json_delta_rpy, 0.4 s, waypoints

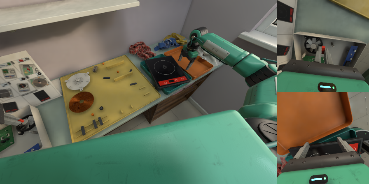R 619 -469 885, 0 0 -100, -100 -7 0, 100. L 363 539 907, 0 0 -100, -87 -50 0, 11. Base. Camera 123 -14 1358, 54 -11 -83, -20 -98 0

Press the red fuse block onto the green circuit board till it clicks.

{"right": {"position": {"x": -0.1, "y": -0.1, "z": 0.2}}, "left": {"position": {"x": -24.5, "y": 101.1, "z": -1.7}, "rotation": {"roll": 0.6, "pitch": 0.1, "yaw": 2.4}, "grip": 0.00}, "base": {"forward": -0.1, "left": 0.1, "turn_left": 0.0}}
